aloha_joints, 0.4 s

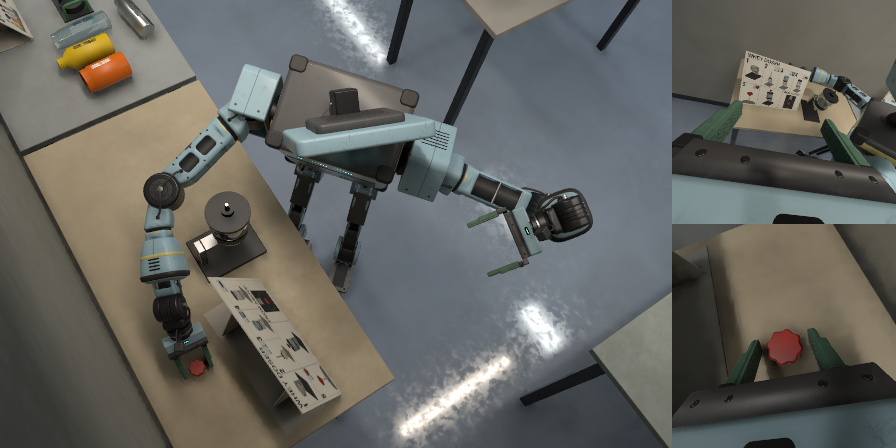R joints 100 32 -94 60 -75 32 -29, 721 -181 26, 49 49 -72, 71 -71 0, 64. L joints 41 82 46 104 -46 93 -3, 335 414 508, 49 -75 -45, -75 -63 22, 110. Torso joints 416. Base. Camera 1001 136 1836, -42 -4 -91, -30 95 9
[0.713, 1.423, 0.810, 1.823, -0.804, 1.631, -0.053, 1.00, 1.752, 0.551, -1.640, 1.045, -1.315, 0.561, -0.500, 0.58, 0.416, 0.000, 0.000, 0.000]

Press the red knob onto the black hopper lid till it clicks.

[0.713, 1.423, 0.810, 1.824, -0.804, 1.631, -0.053, 1.00, 1.743, 0.547, -1.637, 1.036, -1.313, 0.557, -0.509, 0.61, 0.416, 0.000, 0.000, 0.000]
